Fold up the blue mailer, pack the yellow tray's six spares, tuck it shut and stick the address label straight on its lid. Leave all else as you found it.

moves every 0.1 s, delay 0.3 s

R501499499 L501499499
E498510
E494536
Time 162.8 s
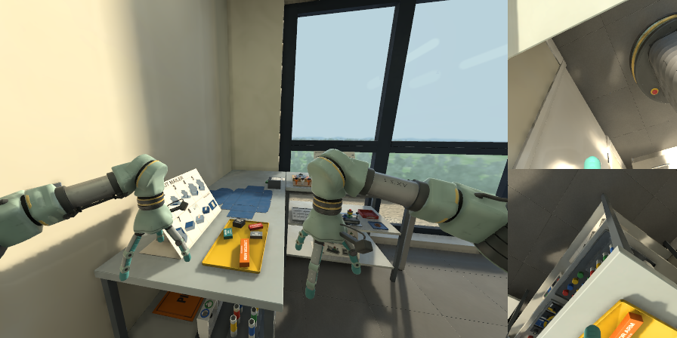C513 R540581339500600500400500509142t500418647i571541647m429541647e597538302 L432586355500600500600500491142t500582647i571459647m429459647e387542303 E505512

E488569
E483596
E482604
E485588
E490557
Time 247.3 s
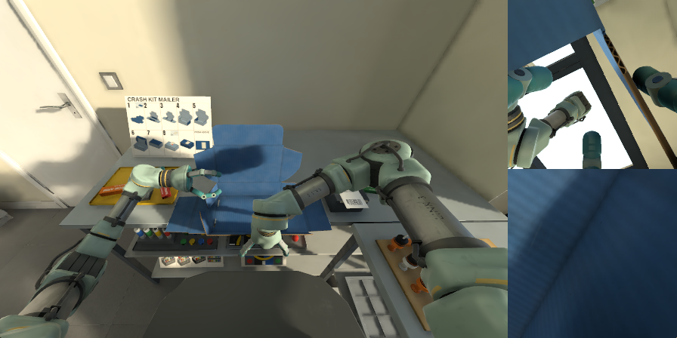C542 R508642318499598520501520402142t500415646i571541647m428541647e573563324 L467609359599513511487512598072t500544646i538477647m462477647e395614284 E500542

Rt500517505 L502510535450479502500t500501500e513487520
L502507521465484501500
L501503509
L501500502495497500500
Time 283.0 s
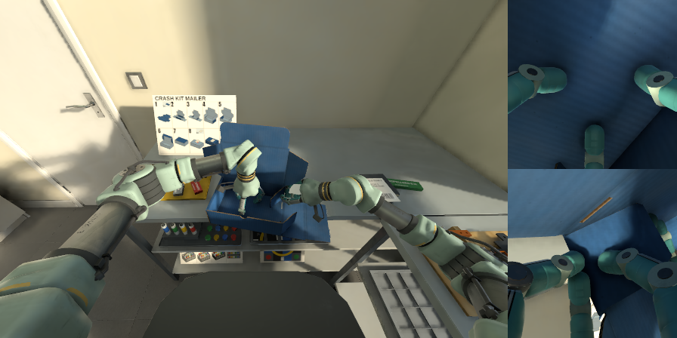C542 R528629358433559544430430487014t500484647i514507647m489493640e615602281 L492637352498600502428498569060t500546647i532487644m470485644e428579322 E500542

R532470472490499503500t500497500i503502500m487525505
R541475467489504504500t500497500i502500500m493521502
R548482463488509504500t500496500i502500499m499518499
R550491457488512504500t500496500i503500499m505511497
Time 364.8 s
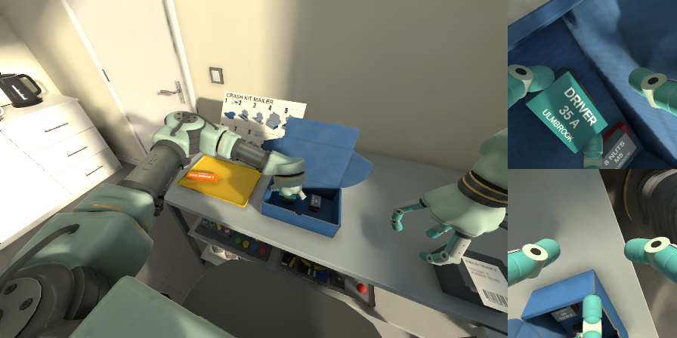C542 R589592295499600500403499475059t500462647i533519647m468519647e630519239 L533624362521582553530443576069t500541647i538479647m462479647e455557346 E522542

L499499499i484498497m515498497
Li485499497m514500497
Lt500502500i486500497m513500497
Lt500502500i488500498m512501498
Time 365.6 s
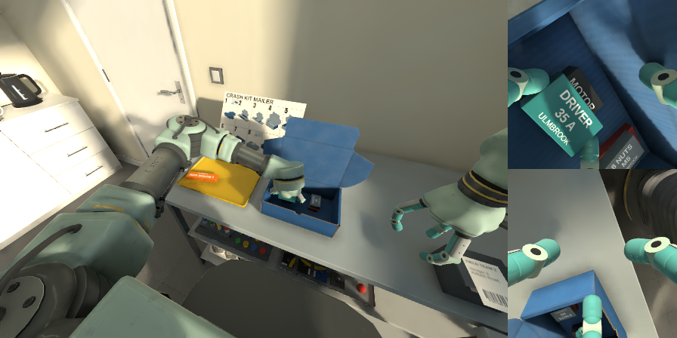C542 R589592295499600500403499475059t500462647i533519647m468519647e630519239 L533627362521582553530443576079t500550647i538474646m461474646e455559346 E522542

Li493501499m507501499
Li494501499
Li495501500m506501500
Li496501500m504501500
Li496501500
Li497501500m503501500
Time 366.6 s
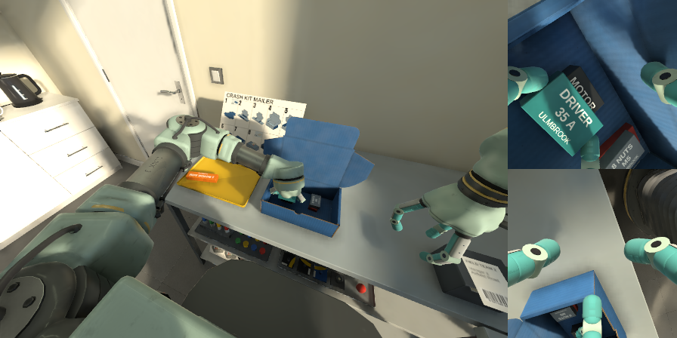C542 R589592295499600500403499475059t500462647i533519647m468519647e630519239 L533627362521582553530443576081t500551647i540475646m461475646e455559346 E522542

Lt500499500i501501500m499500500
L499497499m498500500
L499490499i502499500
L498478499t500497500i501500500m500501500
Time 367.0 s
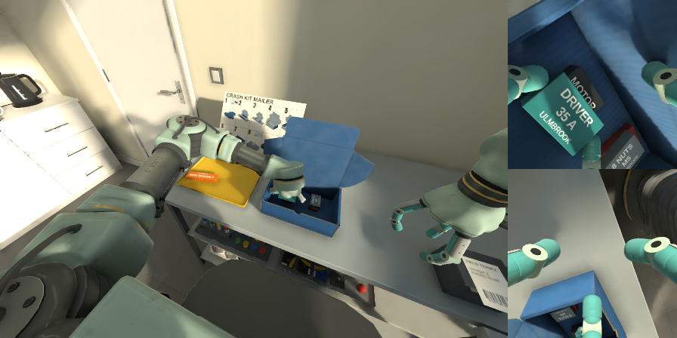C542 R589592295499600500403499475059t500462647i533519647m468519647e630519239 L533627362521582553530443576081t500552647i540476646m460475646e455559346 E522542

L496460500499500500500t500497500i496503500m504503500
L489448501498500500500t500497500i497502500m503502500
L467454505494499501500t500498500i497502500m503502500e466467498
L444470508490497502500t500493499i493504499m507504499e444478496
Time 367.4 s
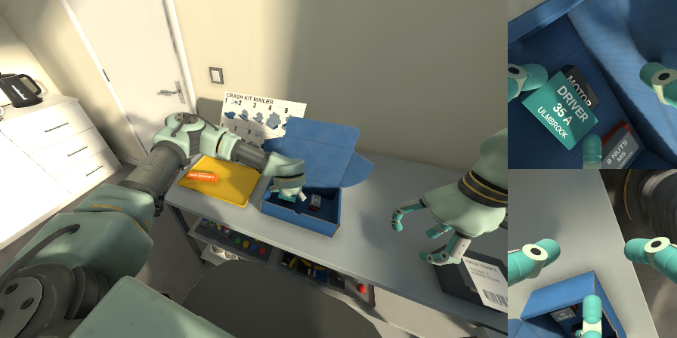C542 R589592295499600500403499475059t500462647i533519647m468519647e630519239 L533623362521582553530443576081t500550647i541476646m459476646e455557346 E522542

L426486512487496503500t500495500i498501500m502501500
L420493513486495503500t500499500
L419496514485495503500t500499501
L420498514485495504500
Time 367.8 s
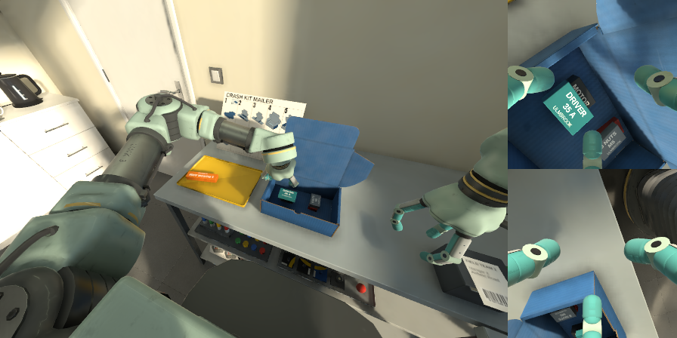C542 R589592295499600500403499475059t500462647i533519647m468519647e630519239 L521609364519586548530449581068t500544646i536479646m464479646e444546346 E522542

L422500516485495504500t500498500
L423503519486495504500
L424507523486495504500
L425510527486495505500
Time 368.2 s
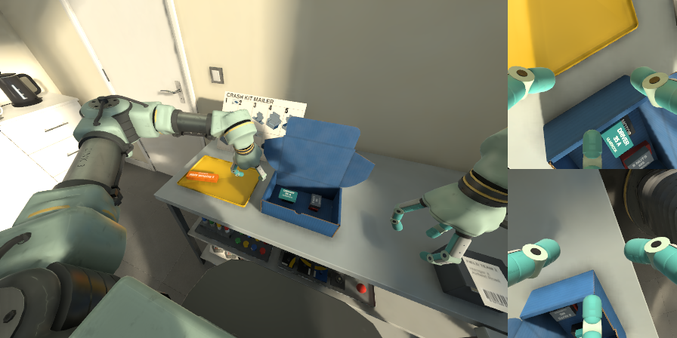C542 R589591295499600500403499475059t500462647i533519647m468519647e630519239 L494608368513594533526465590068t500543647i536479646m464479646e420546340 E522542

L427512529486494505500
L429513530487494505500
L432517529487495505500e495503497
L438520526489496505500e502504502
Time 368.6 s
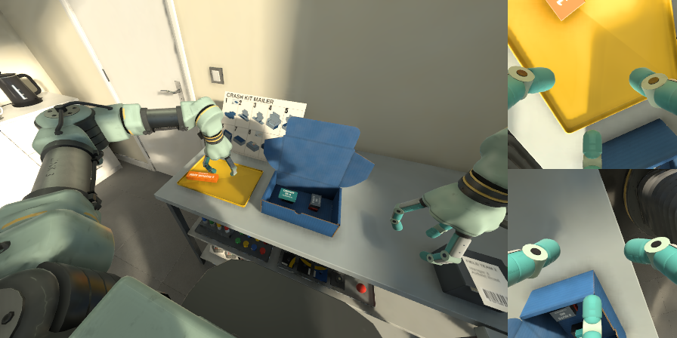C542 R589591295499600500403499475059t500462647i533519647m468519647e631519239 L468611376507598517522482596068t500542647i536479646m463479646e403547332 E522542

L458522517492497504500e506505504
L479522508
L495515501
hold
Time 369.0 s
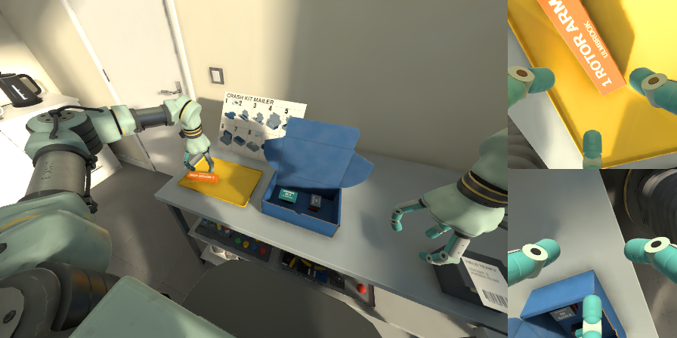C542 R589592295499600500403499475059t500462647i533519647m468519647e631520239 L444618386502600502517498599068t500542647i536479646m463479646e399549330 E522542

hold
hold
hold
hold
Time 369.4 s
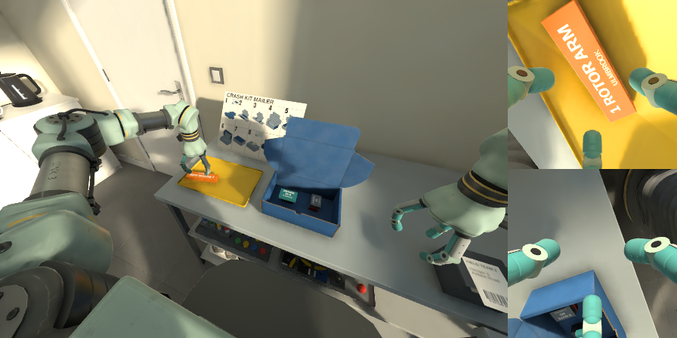C542 R589592295499600500403499475059t500462647i533519647m468519647e631520239 L441623387500600499516501599068t500542647i536479646m463479646e400551331 E522542

hold
L502498498
hold
hold
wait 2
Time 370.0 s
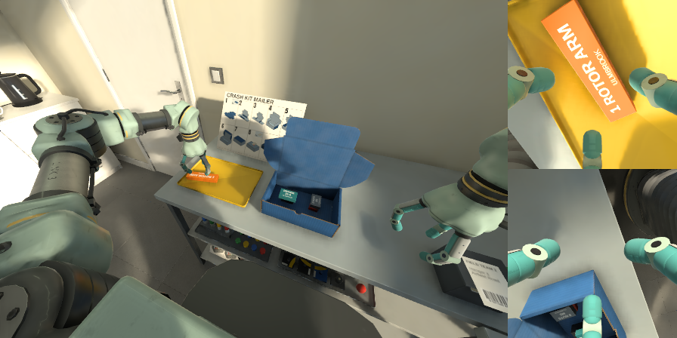C542 R589592295499600500403499475059t500462647i533519647m468519647e631520239 L441623387500600500516500599068t500542647i536479646m463479646e400551331 E522542

L498508498
L496517498
L495528498
L496530499
L498527499
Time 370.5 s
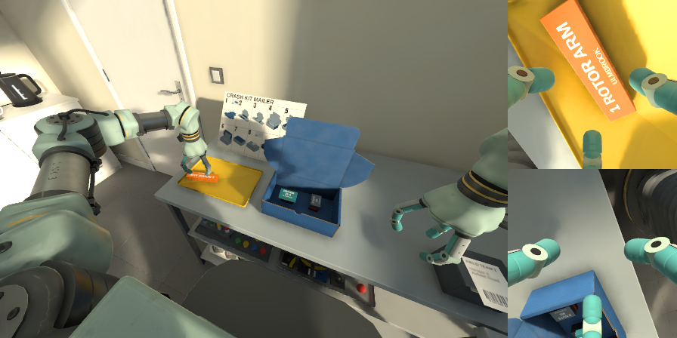C542 R589592295499600500403499475059t500462647i533519647m468519647e631520239 L441624387500600500516500599068t500542647i536479646m463479646e400551331 E522542

L499520499
L500511499
hold
hold
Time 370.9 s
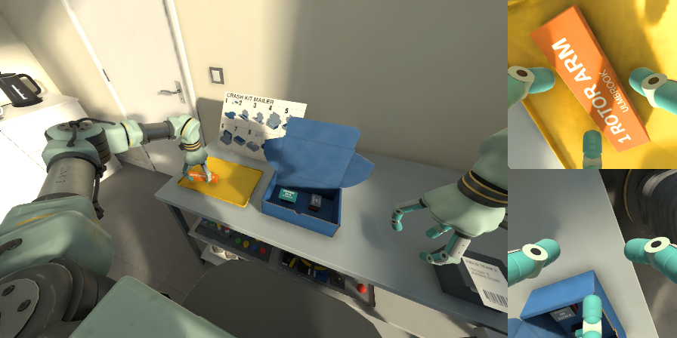C542 R589592295499600500403499475059t500462647i533519647m468519647e631520239 L440635387500600499516501599068t500542647i536479646m463479646e401556331 E522542

Lt500496500i496502500m503502500
Lt500488500i490506500m510506500
Lt500488500i490506500m510506500
Lt500499500i499501500m501501500
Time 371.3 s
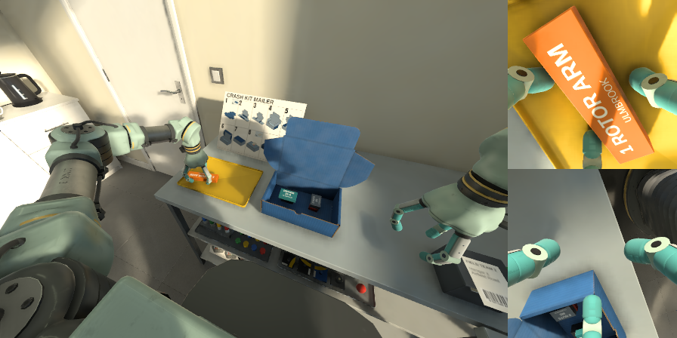C542 R589592295499600500403499475059t500462647i533519647m468519647e631520239 L440637387500600500516500599068t500542647i536479646m464479646e401558331 E522542

Lt500497499i496503499m504503499
Lt500493497i492505497m508505497
Lt500491497i489506496m511506496
Lt500491497i492505497m508505497
Lt500490497i495506498m505506498
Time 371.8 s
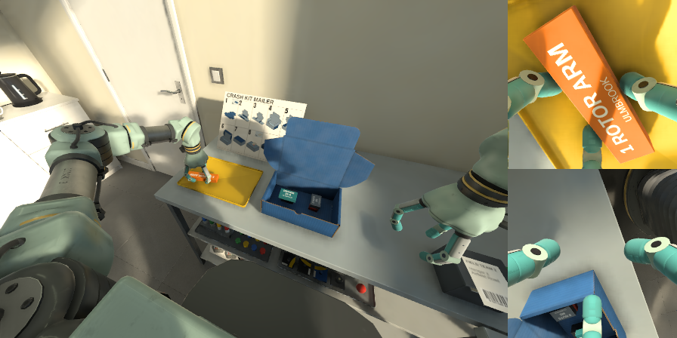C542 R589592295499600500403499475059t500462647i533519647m468519647e631520239 L440637387500600500516500599051t500533647i529483646m471483646e401558331 E522542

Lt500489497i498507499m502506499
hold
Lt500491497i499507499m501507499
L501497498
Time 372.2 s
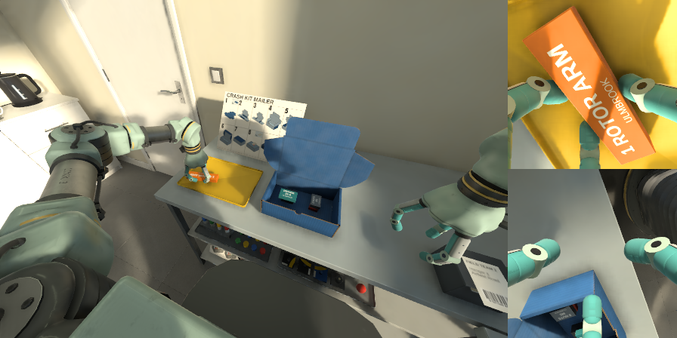C542 R589592295499600500403499475059t500462647i533519647m468519647e631520239 L440637387500600500516500599041t500532646i522484644m478484644e401558331 E522542

L501489498
L502478498i499507499m500507499
L512464494500501500500
L526456488500502500500
L546456479500503500500i500507499m500507499
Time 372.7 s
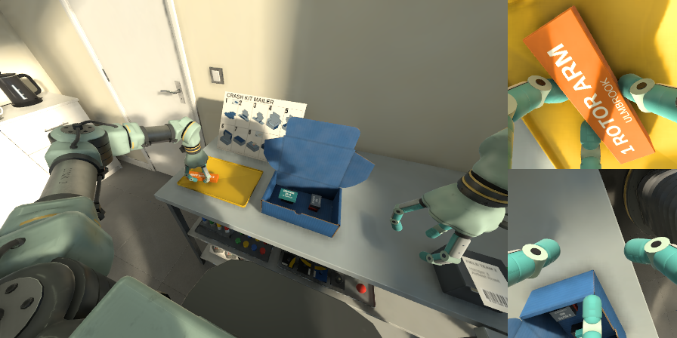C542 R589592295499600500403499475059t500462647i533519647m468519647e631520239 L440636387500600500516500599040t500532646i522485645m478485645e401557331 E522542

L561461473500504500500
L571466469500505500500t500489497i501508499m499507499
L575469467500505500500
L575471467500505500500
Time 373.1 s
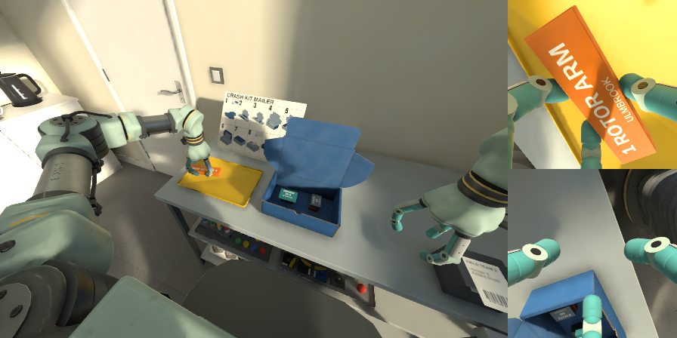C542 R589592295500600500403500475059t500462647i533519647m468519647e631520239 L447623384500600500517500598041t500533646i522485645m478486645e401551331 E522542

L575476465500505500500e548485519
L575482464500505500500e555488519
L576488462500505500500e558491517
L576494461499505500500
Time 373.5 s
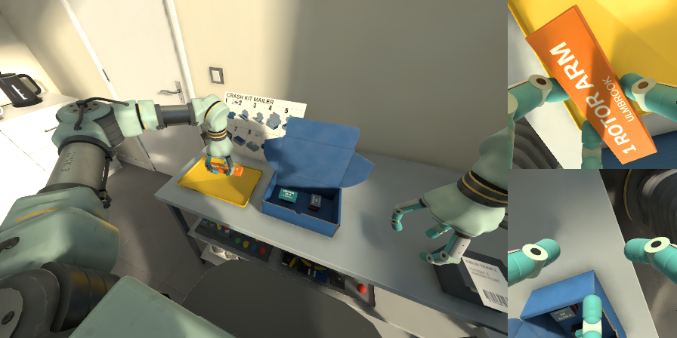C542 R589592295499600500403499475059t500462647i533519647m468519647e630520239 L472613373500600500523500597041t500533646i522486645m477486645e412546337 E522542

L576497461499505499500
L576499461499505499500
L576500461500505499500
L576500461500506500500
